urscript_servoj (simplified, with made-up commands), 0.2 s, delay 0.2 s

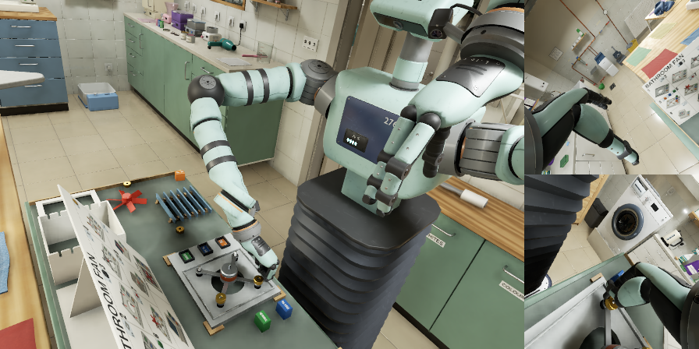R joints 82 39 -104 100 115 -28 -34, 363 -6 900, -1 0 -100, -17 99 0, 0, tips 24 55 91, 15 39 101, 5 38 53. L joints 106 74 -62 90 124 -110 76, 510 267 1368, 0 0 -100, -100 0 0, 81, tips 13 10 103, 18 -89 104, 3 -90 105. Torso joints 336. Base. Camera 797 367 1512, -62 -60 -51, -75 65 14
right: servoj([1.4232, 0.6786, -1.8171, 1.7473, 2.0139, -0.4916, -0.5986])
right: rq_move(255)
right: set_thumb([0.024, 0.055, 0.091])
right: set_index([0.015, 0.039, 0.101])
right: set_middle([0.005, 0.038, 0.053])
left: servoj([1.8509, 1.2902, -1.0780, 1.5634, 2.1557, -1.9207, 1.3282])
left: rq_move(0)
left: set_thumb([0.013, 0.010, 0.103])
left: set_index([0.018, -0.089, 0.104])
left: set_middle([0.003, -0.090, 0.105])
set_torso([0.336])
set_base([0.000, 0.000, 0.0000])

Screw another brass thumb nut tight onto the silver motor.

right: servoj([1.4175, 0.6828, -1.8022, 1.7288, 2.0372, -0.5156, -0.6193])
right: set_thumb([0.018, 0.060, 0.089])
right: set_index([0.021, 0.015, 0.083])
left: servoj([1.8484, 1.2877, -1.0777, 1.5582, 2.1531, -1.9189, 1.3240])
set_base([0.000, 0.000, -0.0001])
